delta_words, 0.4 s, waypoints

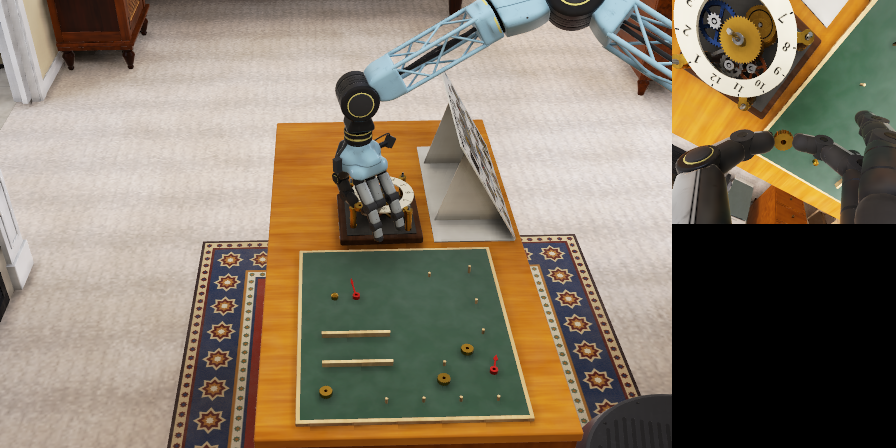R 43 1078 1463, 3 100 -4, 60 -5 -80, 20, tips 0 -24 158, 30 100 174, 0 20 160, -30 100 173. Camera 1205, -1 61 79, 100 1 0

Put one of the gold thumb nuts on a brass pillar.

R left 9 up 1 away 44 tipaway 1 ccw 2 tipleft 1 close 14t500502499i500500500m500496497r500500500
